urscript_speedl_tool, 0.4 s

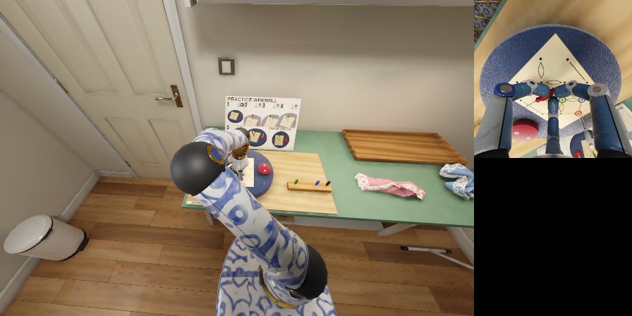R 3 659 447, -4 100 4, -23 -5 97, 11, tips 0 -15 133, 10 5 132, -12 8 133. Base. Head 0 50. Camera 1540, 0 77 64, 100 0 0

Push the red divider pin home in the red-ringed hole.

speedl(in_tool([0.001, -0.001, 0.006, 0.12, -0.06, -0.06]), a=5)
rq_move(240)
set_thumb([0.000, 0.000, 0.000])
set_index([-0.003, 0.000, 0.000])
set_middle([0.000, 0.000, 0.000])
set_base([0.000, 0.000, 0.000])
set_head([0.00, 0.00])
